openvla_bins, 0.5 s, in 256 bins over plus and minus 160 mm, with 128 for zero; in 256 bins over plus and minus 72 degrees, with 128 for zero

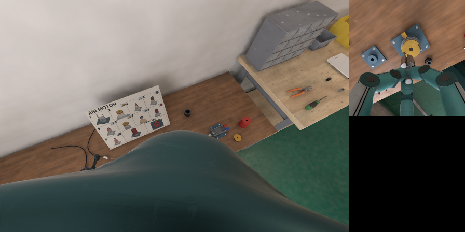R -351 316 710, 0 47 89, 80 53 -28, 4, tips 0 -8 152, 10 6 152, -9 5 152. Base. Camera 948, 0 -44 -90

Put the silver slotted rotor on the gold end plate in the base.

134 130 136 128 128 128 6 128 128 128 128 128 128 128 128 128 128 128 128
